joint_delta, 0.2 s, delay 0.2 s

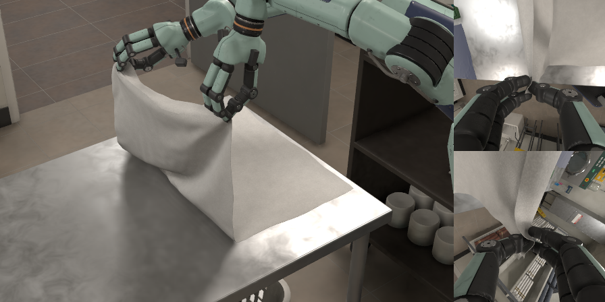R joints -3 61 7 46 -22 15 -42, 1018 -125 304, 87 24 -44, 23 57 79, 0, tips 0 -9 174, 15 7 173, -15 8 174. L joints -6 42 30 64 160 -106 -67, 711 151 361, 21 21 -95, -68 -67 -30, 0, tips 0 8 174, 15 -7 174, -15 -5 173. Torso joints 585. Camera 483 1478 1191, 14 -81 -57, -99 -17 0

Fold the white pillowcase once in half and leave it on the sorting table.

R516466514475476685421500t500509496i500492496m500490495 L483480500546508507536500t500491497i500509496m500507497
